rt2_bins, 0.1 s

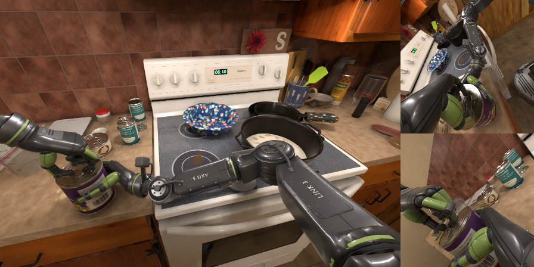R 463 224 78, -18 98 -6, 98 18 2, 96, tips 18 -12 123, 21 109 123, 4 99 127, -12 101 123, -28 105 101. L 450 214 123, -1 4 -100, -26 97 5, 4, tips 18 -34 105, 18 -63 110, 6 -44 70, -10 -41 63, -21 -40 56. Camera 108 -19 450, 79 -19 -58, -23 -97 0

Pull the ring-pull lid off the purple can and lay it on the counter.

0 129 128 133 129 125 127 28 128 128 128 128 128 128 128 128 128 128 128 128 128 128 128 128 129 122 129 129 128 252 128 127 128 128 128 128 128 128 128 128 128 128 128 128 128
